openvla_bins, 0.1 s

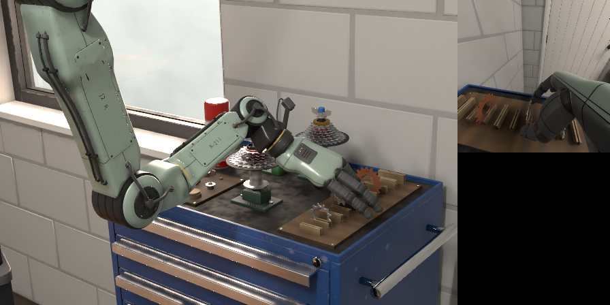R 238 86 1560, 46 66 59, 68 16 -71, 89, tips 18 14 148, 26 85 150, 5 161 140, -19 155 133. Base. Camera 656, -5 -94 -33

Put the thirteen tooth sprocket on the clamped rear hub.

128 127 128 128 128 128 164 128 128 128 128 128 128 128 128 128 128 128 128 128 128 128
